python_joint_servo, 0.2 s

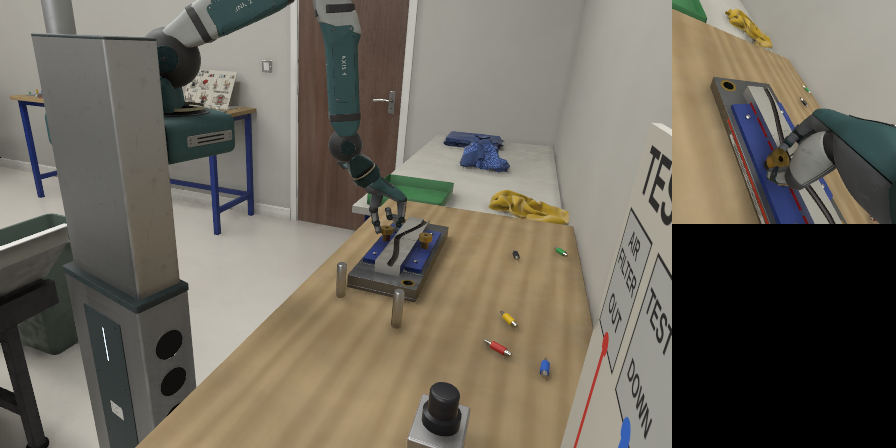R joints 47 52 123 -32 0, 392 -339 74, 0 0 -100, 68 -74 0, 15, tips 14 26 125, 16 67 125, 6 45 70. Torso joints 850. Base. Camera -549 -836 490, 77 53 -36, 58 -81 4
arm.servo_j([0.828, 0.911, 2.142, -0.560, -0.001])
arm.gripper.move(0.015)
arm.move_thumb(0.014, 0.026, 0.125)
arm.move_index(0.016, 0.067, 0.125)
arm.move_middle(0.006, 0.045, 0.070)
torso.move(0.850)
base.move(0.000, 0.000, 0.000)

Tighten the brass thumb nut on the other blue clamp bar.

arm.servo_j([0.828, 0.909, 2.143, -0.558, -0.001])
arm.move_thumb(0.017, 0.024, 0.125)
arm.move_index(0.014, 0.069, 0.125)
arm.move_middle(0.006, 0.045, 0.069)
